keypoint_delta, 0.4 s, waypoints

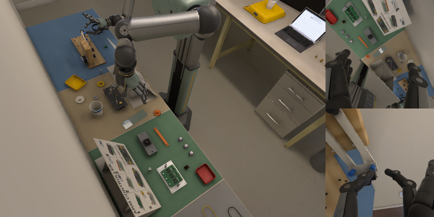R -456 1113 1357, -84 1 -55, -10 -98 14, 24, tips 0 -23 146, 23 102 129, 0 19 147, -23 102 129. L -83 797 567, 0 100 0, -99 0 11, 126, tips 0 76 145, 23 -74 147, 0 -74 147, -23 -74 147. Base. Camera 2160, 7 84 53, 100 -8 0

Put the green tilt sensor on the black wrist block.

R501500501500494501501503500t500502499i500499501m500499499r500499501 L502499501500500500500500500 B500500499
